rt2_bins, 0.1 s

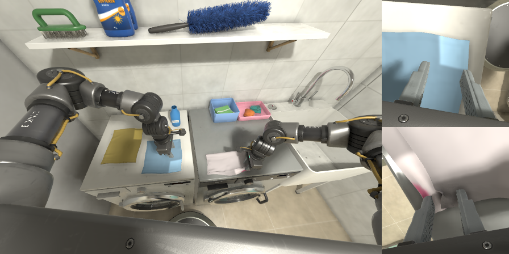R 449 -278 321, 0 4 -100, 100 2 0, 30. L 432 129 448, 7 -16 -98, -100 -4 -6, 41. Base. Head 5 50. Camera 127 7 1007, 64 6 -77, 9 -100 0

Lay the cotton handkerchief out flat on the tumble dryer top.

0 129 128 127 128 128 128 185 130 143 130 126 126 125 152 128 128 128 128 128
